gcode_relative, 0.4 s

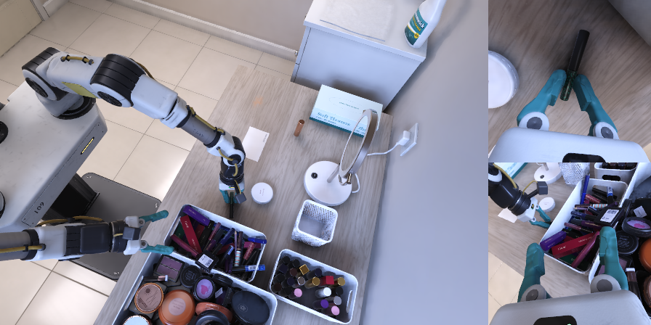R 485 -57 942, 72 52 -46, 59 -81 0, 72. L 579 143 779, 16 -28 -95, -92 -39 -3, 10. Camera 675 -181 1640, -11 47 -88, 93 36 7

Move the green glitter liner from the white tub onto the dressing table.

T2 G91 G1 X0.0 Y0.0 Z0.0 A0.0 B0.0 C0.0 S25.8
